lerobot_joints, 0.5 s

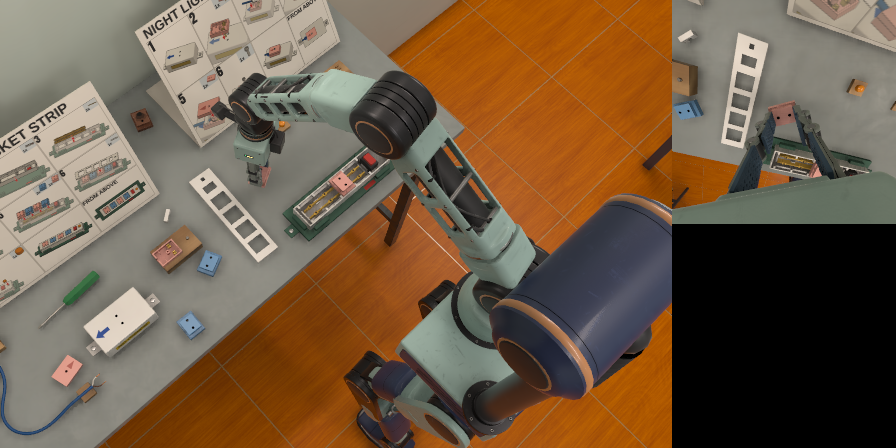R joints -11 44 -2 94 3 41 -23, 557 86 78, 1 0 -100, 51 -86 0, 33. Torso joints 386. Base. Camera 26 489 1467, 23 -29 -93, -69 -72 6
{"j1.pos": -10.9, "j2.pos": 43.9, "j3.pos": -2.4, "j4.pos": 94.4, "j5.pos": 2.8, "j6.pos": 41.4, "j7.pos": -23.5, "grip.pos": 24, "t1.pos": 386.2, "forward.pos": 0.0, "left.pos": 0.0, "turn_left.pos": 0.0}

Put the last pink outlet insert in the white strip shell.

{"j1.pos": -7.0, "j2.pos": 38.5, "j3.pos": 2.1, "j4.pos": 102.6, "j5.pos": -1.8, "j6.pos": 39.2, "j7.pos": -38.3, "grip.pos": 17, "t1.pos": 386.2, "forward.pos": 0.1, "left.pos": 0.0, "turn_left.pos": 0.0}
